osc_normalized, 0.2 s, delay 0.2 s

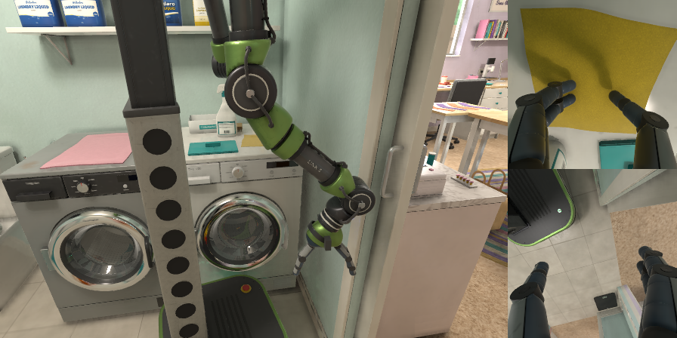R 254 -287 731, 7 -3 -100, 94 -34 8, 126, tips 0 -75 146, 12 74 147, -12 74 147. L 363 481 877, 0 0 -100, -35 -94 0, 48, tips 0 33 146, 12 -32 147, -12 -32 147. Base. Camera -101 -761 1282, 29 87 -41, 95 -33 -2

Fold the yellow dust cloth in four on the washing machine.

[0.000, 0.000, 0.000, 0.000, 0.000, 0.000, -1.00, 0.000, 0.000, 0.000, 0.000, 0.000, 0.000, 0.000, 0.000, 0.000, 0.000, -0.001, -0.018, -0.004, 0.006, 0.000, 0.24, 0.000, 0.000, 0.000, 0.000, 0.000, 0.000, 0.000, 0.000, 0.000, 0.000, 0.000, 0.000]
